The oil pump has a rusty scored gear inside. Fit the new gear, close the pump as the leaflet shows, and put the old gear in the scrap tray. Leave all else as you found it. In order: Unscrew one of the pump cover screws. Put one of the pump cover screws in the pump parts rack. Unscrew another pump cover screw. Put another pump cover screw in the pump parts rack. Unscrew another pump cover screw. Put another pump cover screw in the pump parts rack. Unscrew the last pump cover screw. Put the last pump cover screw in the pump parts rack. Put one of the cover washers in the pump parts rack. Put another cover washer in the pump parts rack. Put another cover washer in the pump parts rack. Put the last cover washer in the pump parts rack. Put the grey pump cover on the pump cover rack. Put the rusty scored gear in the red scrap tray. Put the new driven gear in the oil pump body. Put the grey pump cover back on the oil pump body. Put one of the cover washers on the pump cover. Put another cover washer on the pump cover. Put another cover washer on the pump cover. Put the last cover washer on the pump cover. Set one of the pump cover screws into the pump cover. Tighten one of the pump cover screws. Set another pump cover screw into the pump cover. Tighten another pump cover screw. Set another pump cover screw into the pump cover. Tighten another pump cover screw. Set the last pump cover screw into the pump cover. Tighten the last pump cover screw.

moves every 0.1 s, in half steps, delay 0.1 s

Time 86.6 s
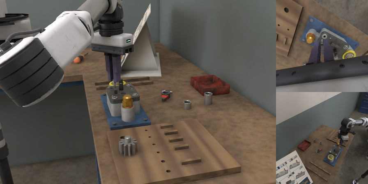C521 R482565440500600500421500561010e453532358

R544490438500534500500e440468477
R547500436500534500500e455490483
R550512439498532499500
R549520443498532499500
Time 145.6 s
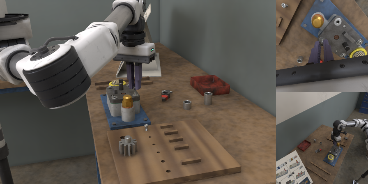C521 R495574449500600500409500540010e465537366

R508458465500524500500
R513472447500532500500e451464474
R518488435500534500500e434456469
R519496431499536502500e436472470
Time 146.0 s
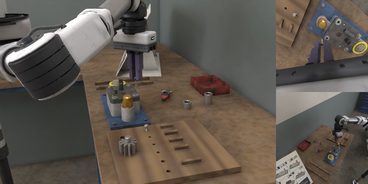C521 R497565440500600500418500557010e456529361

R518502428500536500500
R519504426498534499500
R517506426498534499500
R516510430500536500500
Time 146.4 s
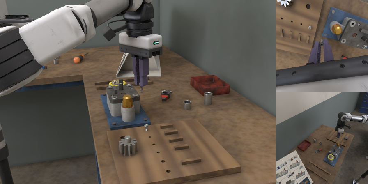C521 R501565425500600500435500576010e445529355

R517516432500536500500
R517526438498534499500
R513544454498536499500
R508560473500534500500
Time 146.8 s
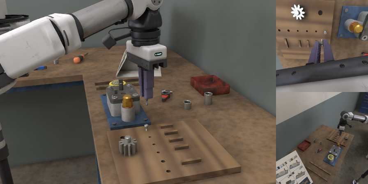C521 R504570411500600500457500590010e437532352

R504562487500526500500
R502556494500518500500
R501544496501510498500
R501534498e494508498
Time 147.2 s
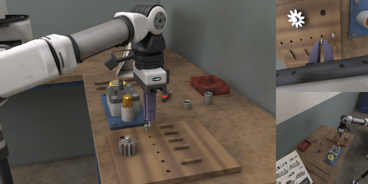C521 R504581408500600500473500596010e436537351

R500520500500500500500e498500499
R499508502e502500501
hold
hold
